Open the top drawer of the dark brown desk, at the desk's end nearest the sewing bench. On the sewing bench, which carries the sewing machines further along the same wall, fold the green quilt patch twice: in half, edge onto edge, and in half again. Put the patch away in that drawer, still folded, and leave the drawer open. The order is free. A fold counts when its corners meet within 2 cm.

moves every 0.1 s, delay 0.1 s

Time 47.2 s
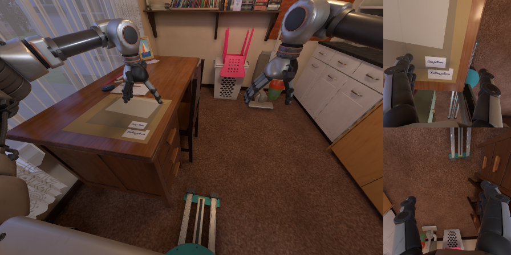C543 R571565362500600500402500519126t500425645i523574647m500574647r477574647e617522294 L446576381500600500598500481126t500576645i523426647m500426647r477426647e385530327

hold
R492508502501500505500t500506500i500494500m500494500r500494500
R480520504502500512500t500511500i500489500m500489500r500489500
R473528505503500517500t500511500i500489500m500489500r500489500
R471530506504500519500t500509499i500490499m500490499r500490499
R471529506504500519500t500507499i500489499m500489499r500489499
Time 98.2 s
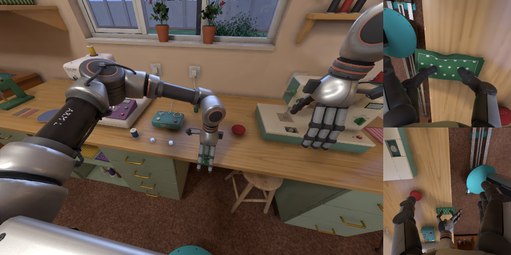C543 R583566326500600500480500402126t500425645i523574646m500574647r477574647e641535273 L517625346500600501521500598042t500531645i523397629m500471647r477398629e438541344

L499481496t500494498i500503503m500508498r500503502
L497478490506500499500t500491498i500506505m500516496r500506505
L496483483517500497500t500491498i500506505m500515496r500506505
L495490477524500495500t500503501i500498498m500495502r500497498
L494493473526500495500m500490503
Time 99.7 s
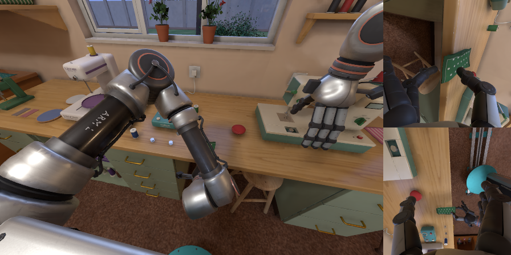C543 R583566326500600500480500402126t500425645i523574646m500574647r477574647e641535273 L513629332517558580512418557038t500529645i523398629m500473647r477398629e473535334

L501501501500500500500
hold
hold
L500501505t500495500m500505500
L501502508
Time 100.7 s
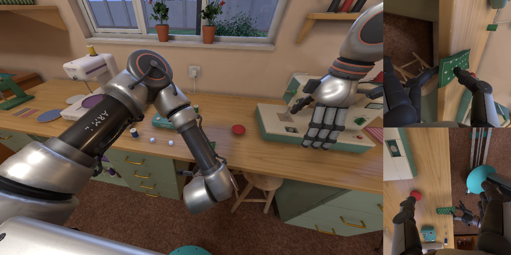C543 R583566326500600500480500402126t500425645i523574646m500574647r477574647e641535273 L514629334517558580512418557021t500521645i523398629m500482647r477398629e472535335

L500498499t500495500m500505500
L500498499t500495500m500505500
L500498499t500495500m500501500
L500498499t500495500
L500499499t500495500
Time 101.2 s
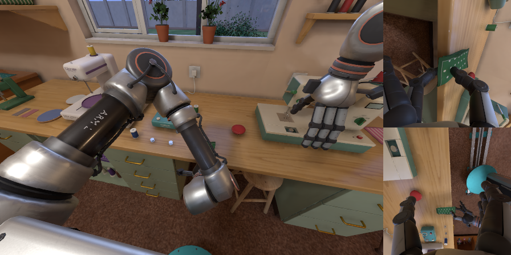C543 R583566326500600500480500402126t500425645i523574646m500574647r477574647e641535273 L514628334517558580512418557010t500513645i523398629m500486647r477398629e472534335

L499499499t500495500
L500498498t500495500
Lt500495500
L500500500t500495500
Lt500495500
Lt500494500
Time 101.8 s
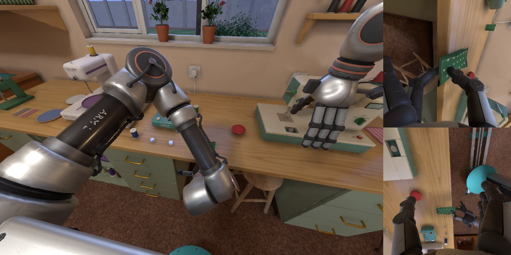C543 R583566326500600500480500402126t500425645i523574646m500574647r477574647e641535273 L514627333517558580512418556005t500507646i523398629m500485647r477398629e472533335

Lt500496498m500505498
Lt500492496i500504503m500512496r500502502
Lt500488494i500506505m500518493r500506505
Lt500488494i500506505m500518493r500508507
Li500506505r500507506
Li500506505m500516493r500506505
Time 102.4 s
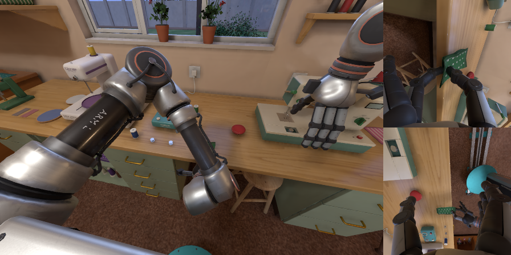C543 R583566326500600500480500402126t500425645i523574646m500574647r477574647e641535273 L514627333517557580512418556001t500506646i523403634m500488646r477403634e472533335

Li500507505r500506504
Li500507504r500505503
Li500507504r500503502
Li500507504r500505503
Li500507504r500506503
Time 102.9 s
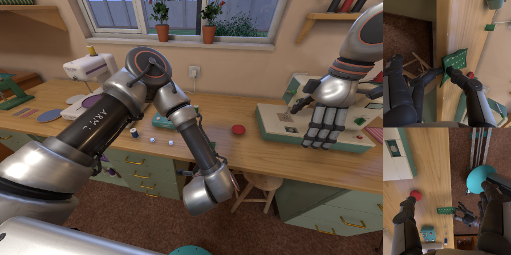C543 R583566326500600500480500402126t500425645i523574646m500574647r477574647e641535273 L514627333517557580512418556001t500506645i523413641m500488646r477411640e472533335

Li500507503r500504502
L500500500r500504502
L500493503493500502500i500504502r500504502
L501483507485499503500i500502501
L502478511480499504500r500503501e452468505
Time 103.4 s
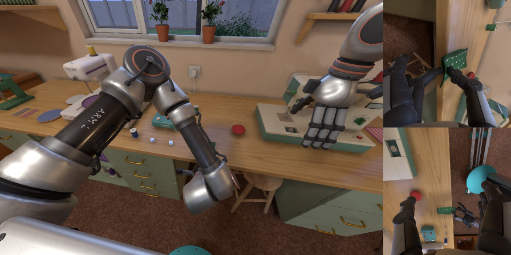C543 R583566326500600500480500402126t500425645i523574646m500574647r477574647e641535273 L514624334515566574513425565000t500506645i523422645m500488646r477419644e464528336

L502478514477500505500t500490495i500499500m500514494r500502501
L504480516475500505500t500489495m500515494
L505483519473500505500t500488494m500516493r500501500
L505487521471500504500i500501500r500502500
L505492522471500504500
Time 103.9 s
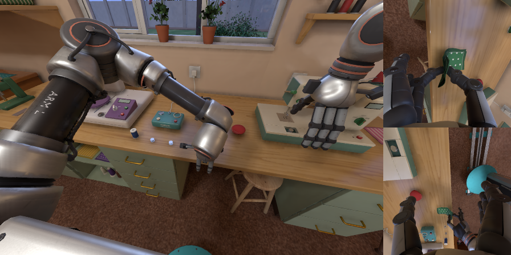C543 R583566326500600500480500402126t500425645i523574646m500574647r477574647e641535273 L516614342506594535519465592000t500506645i523421645m500488646r477422645e440524339

L505497523472501504500
L505502523472501505500
L505508524473500505500
L506512524475500504500
L505515522478500504500
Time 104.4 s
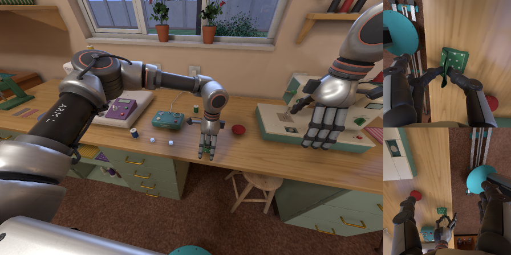C543 R583566326500600500480500402126t500425645i523574646m500574647r477574647e641535273 L518616354496599484520516597000t500506645i523422645m500488646r477422645e441542344

L504517519482500504500
L504515514486500503500r500500501
L503513511490500502500
L501508507494500501500
hold
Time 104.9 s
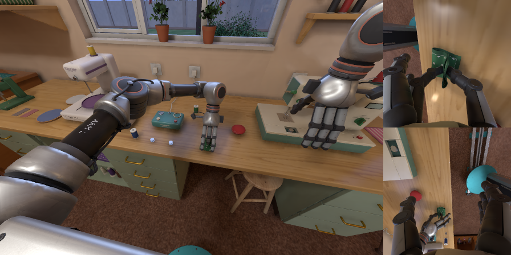C543 R583566326500600500480500402126t500425645i523574646m500574647r477574647e641535273 L520623361492591460519541589000t500505645i523422645m500488646r477422645e454556343

Lt500489495
hold
hold
Lt500494497i500496498m500512495r500495497
L500499499t500505499i500485492m500502498r500487493
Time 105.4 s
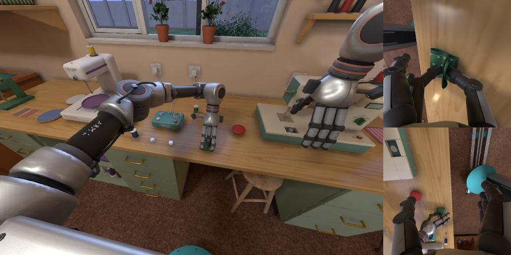C543 R583566326500600500480500402126t500425645i523574646m500574647r477574647e641535273 L520623361491591460519541589000t500505645i523421645m500488646r477422645e454555343

L500498498t500514500i500482489m500494500r500483490
L500499498t500516500i500483489m500492500
L499499498t500514500i500488491m500491501r500487490
L499499498t500507500i500492494m500496501r500490492
hold
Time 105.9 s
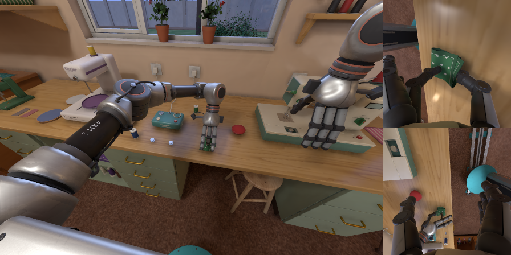C543 R583566326500600500480500402126t500425645i523574646m500574647r477574647e641535273 L520622360491591460519541589024t500521645i523398630m500480647r477399631e453555344

hold
hold
hold
L503496512502500500500t500496500m500505500
L505491522505502499500
L504485517509511497500t500495500
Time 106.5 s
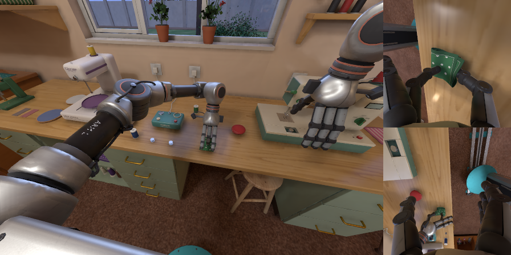C543 R583566326500600500480500402126t500425645i523574646m500574647r477574647e641535273 L521620365492593463520538590019t500520645i523397629m500483647r477398629e456554343

L503482508511522496500t500497499m500506498r500501501
L501481500511527495500t500499500m500501500r500500499
L499482495510528495500t500499500r500500499
L498486494507528495500r500499499
L499491494503529495500m500499500
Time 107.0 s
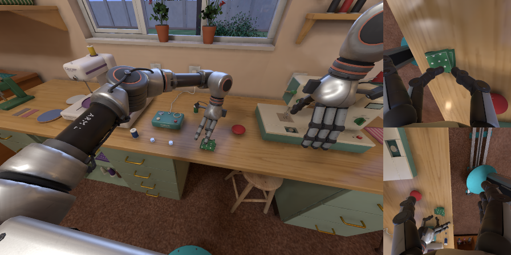C543 R583566326500600500480500402126t500425645i523574646m500574647r477574647e641535273 L521612366489598484560519578014t500517644i523397629m500486647r477398629e451543343

L499494493502529495500
L499494493502529495500
L498493491502529495500e488491500
L498493491502529495500e487492500
L498493491502529495500e487493500
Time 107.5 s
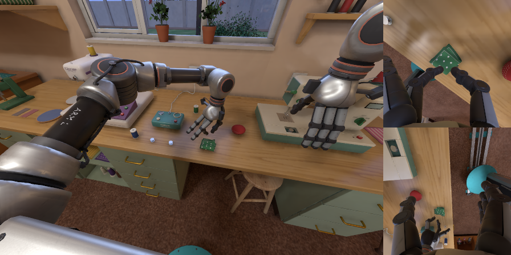C543 R583566326500600500480500402126t500425645i523574646m500574647r477574647e641535273 L520608361493600495596508529014t500517645i523397629m500485647r477397629e445539343

L498493491502529495500e487494500
L497493491501529496500e485497500
L498493492501527496500
L499496495501517497500
hold
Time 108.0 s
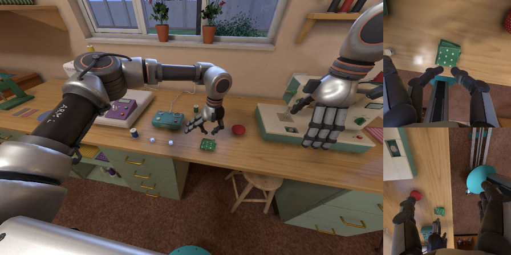C543 R583566326500600500480500402126t500425645i523574646m500574647r477574647e641535273 L520604357500600500598500480014t500517645i523397629m500485647r477397629e438537343

hold
hold
L500504502499488502500t500506500m500494500
L499507503498475504500t500512500m500488500
L500508503497471505500t500513500m500487500
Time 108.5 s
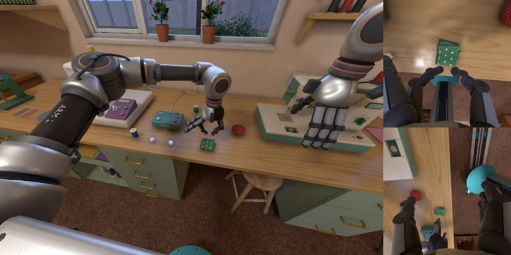C543 R583566326500600500480500402126t500425645i523574646m500574647r477574647e641535273 L519605358498600499600502493019t500519645i523397629m500483647r477397629e440537343

L500508503497472504500
L500508504498472504500
L499508504498471505500
L499508503497471505500
L500508503497472504500
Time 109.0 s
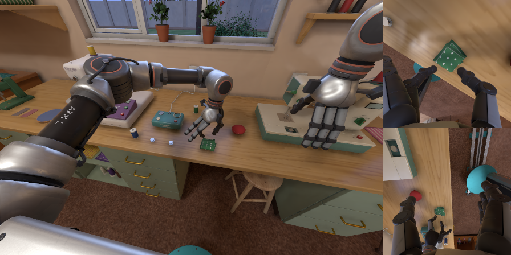C543 R583566326500600500480500402126t500425645i523574646m500574647r477574647e641535273 L519610359492599491588511546041t500530645i523397629m500472647r477397629e445540343

L500508503498472504500
L499507503498472505500
L499507503498472505500
L500508503498472504500
L500512503497476503500
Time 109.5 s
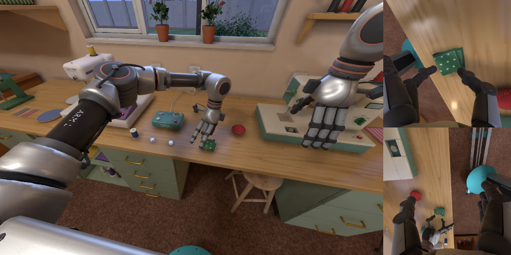C543 R583566326500600500480500402126t500425645i523574646m500574647r477574647e641535273 L519614361491598482550521584041t500530645i523397629m500471647r477397629e447544344

L499516503497480502500
L499518502498484501500
L499516501498488500500
L499509500499493500500
L500503500
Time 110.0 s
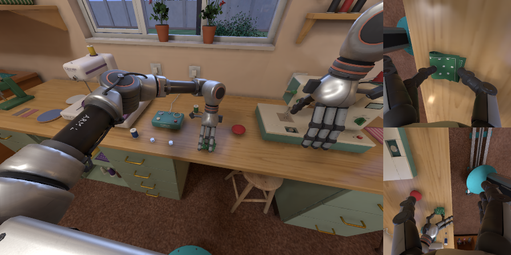C543 R583566326500600500480500402126t500425645i523574646m500574647r477574647e641535273 L518622362495597475520526594041t500530645i523397629m500471647r477397629e446550344

hold
hold
L500501500499500500500
L500502500497500500500
L500502500496500501500
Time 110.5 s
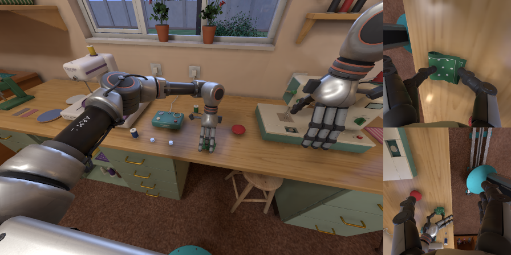C543 R583566326500600500480500402126t500425645i523574646m500574647r477574647e641535273 L519623361495596472519529594041t500530645i523397629m500471647r477397629e447551344

L500501500497500501500
L500501500
hold
L500501500
Lt500501501
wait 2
Lt500502501
L500502500
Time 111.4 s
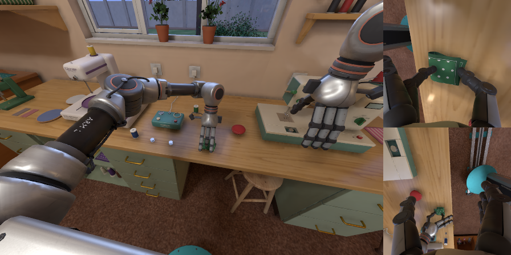C543 R583566326500600500480500402126t500425645i523574646m500574647r477574647e641535273 L519623362494595470519530593041t500530645i523397629m500471647r477397629e448551344

Lt500502500
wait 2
Lt500503500
hold
Lt500503501
hold
L500501499t500503501
L500502496
L500502495
L500502494
L500502494
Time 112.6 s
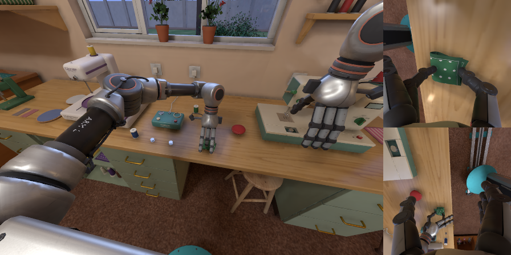C543 R583566326500600500480500402126t500425645i523574646m500574647r477574647e641535273 L519623360494595471519530594042t500531645i523397629m500471647r477397629e447551344

L500502494
L500502495
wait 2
Lt500501501
hold
L500495500t500495500m500505500
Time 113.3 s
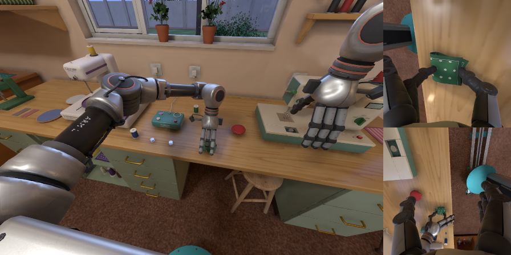C543 R583566326500600500480500402126t500425645i523574646m500574647r477574647e641535273 L519623358494595471519530594042t500531645i523397629m500471647r477397629e446551345

L500485498
L500481497500506499500t500494500m500505500
L500487496502515498500t500494500m500505500
L501493496503522497500t500494500m500504500
L501495496504525497500t500496499m500505499r500501501
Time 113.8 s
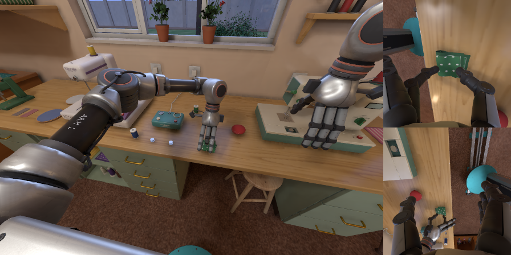C543 R583566326500600500480500402126t500425645i523574646m500574647r477574647e641535273 L519616357492596474534528590030t500525645i523397629m500478647r477397629e446546344

L501496495504525496500t500492498i500503502m500511497r500505504
L500496495504525496500t500498499i500501500m500503499r500500501
L500496495504526497500t500500501i500499499m500498501
L501496494504526497500t500502501
L501497494504525496500
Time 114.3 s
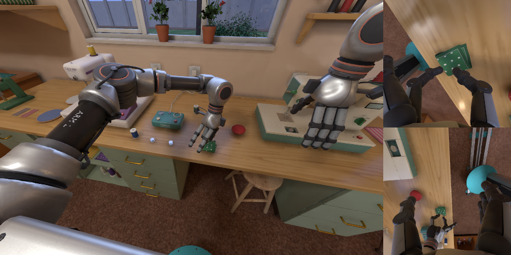C543 R583566326500600500480500402126t500425645i523574646m500574647r477574647e641535273 L519614354489598486574518564021t500521645i523398629m500482646r477399630e445543344

L500497495504525496500
L499497495504526496500
L499497495503526496500
L500498495502525496500
L500500494501525496500e492497500
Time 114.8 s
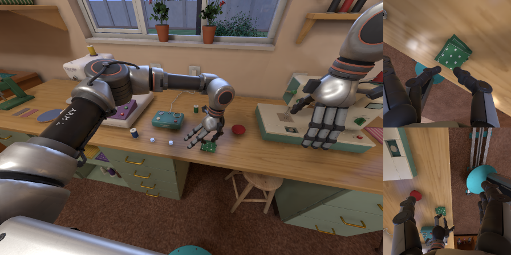C543 R583566326500600500480500402126t500425645i523574646m500574647r477574647e641535273 L519612352493600498597508522023t500521645i523397629m500480647r477398630e441541344

L499501494500525496500
L498501495500526496500
L498502496500520497500
L499501498500509498500
hold
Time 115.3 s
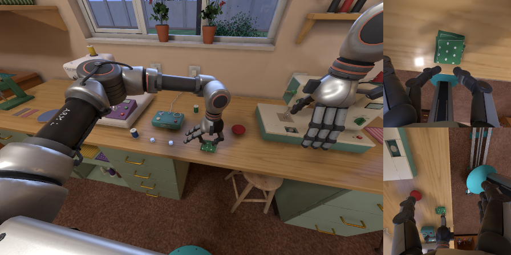C543 R583566326500600500480500402126t500425645i523574646m500574647r477574647e641535273 L518613349499600500598501479023t500521645i523397629m500480647r477398629e437542344

hold
L500507500500499500500
L500513499
L500514499
L500513499
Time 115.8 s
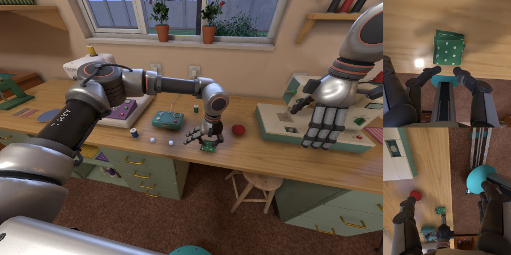C543 R583566326500600500480500402126t500425645i523574646m500574647r477574647e641535273 L518617349500600500598500479023t500521645i523397629m500480647r477398629e437544344

L500510499
L500507499500499500500
L500505498
L499504497
L499503495
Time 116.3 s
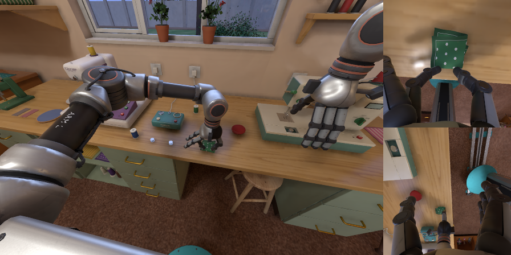C543 R583566326500600500480500402126t500425645i523574646m500574647r477574647e641535273 L518621348500600500598500480023t500521645i523397629m500480647r477398629e437546345

L499502495
L499501497
hold
L500501500
hold
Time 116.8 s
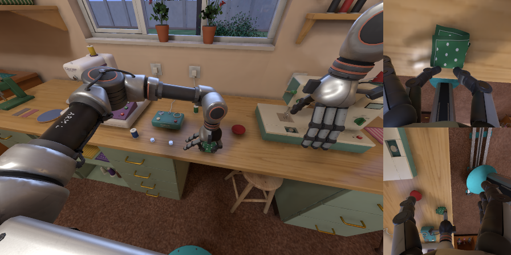C543 R583566326500600500480500402126t500425645i523574646m500574647r477574647e641535273 L518622346500600500598500480023t500521645i523397629m500480647r477398629e437546345

hold
hold
hold
L499502499500501500500
L499503497
L499504497t500501500
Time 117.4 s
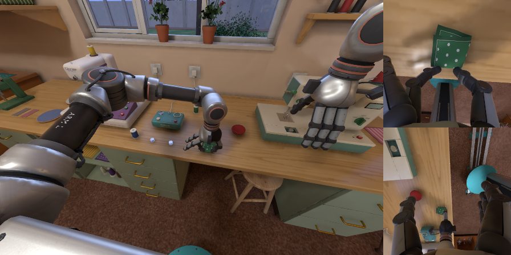C543 R583566326500600500480500402126t500425645i523574646m500574647r477574647e641535273 L518623345500600500598500479023t500521645i523397629m500480647r477398629e437546345

L499504497
L500504497
L500503498
hold
hold
